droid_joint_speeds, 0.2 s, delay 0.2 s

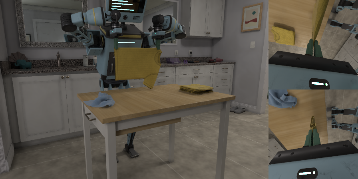R joints 140 45 -90 118 113 -97 -16, 408 -182 1076, -1 0 -100, -100 -1 1, 4. L joints 134 42 -82 118 -69 101 -11, 402 166 1076, -1 0 -100, -100 -1 1, 5. Torso joints 404. Base. Camera 1597 -646 1017, -88 44 -18, 45 89 -1

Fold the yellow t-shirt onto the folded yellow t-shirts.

[-0.09, -0.11, -0.09, -0.31, -0.14, 0.04, -0.23, 1.00, -0.09, -0.10, -0.06, -0.31, -0.16, -0.01, -0.24, 0.94, -0.004, 0.000, 0.000, 0.00]
